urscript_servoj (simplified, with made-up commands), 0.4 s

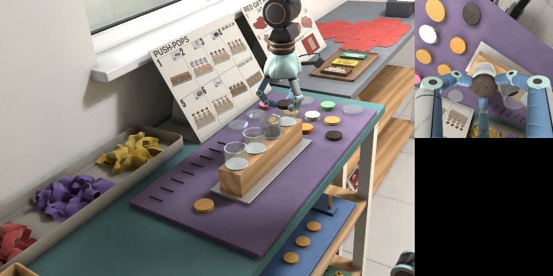R joints -4 22 118 -1 33 -85, 408 31 132, 0 0 -100, 0 100 0, 39, tips 0 -29 134, 27 13 133, -22 12 133. Torso joints 280. Base. Camera -99 985 651, 55 -68 -48, -81 -58 -10
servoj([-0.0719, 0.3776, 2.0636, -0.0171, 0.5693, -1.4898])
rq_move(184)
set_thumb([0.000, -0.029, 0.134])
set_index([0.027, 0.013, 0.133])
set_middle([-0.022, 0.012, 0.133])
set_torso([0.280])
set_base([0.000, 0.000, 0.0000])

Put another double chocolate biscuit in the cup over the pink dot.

rq_move(175)
set_thumb([0.000, -0.032, 0.134])
set_index([0.030, 0.014, 0.133])
set_middle([-0.025, 0.014, 0.133])
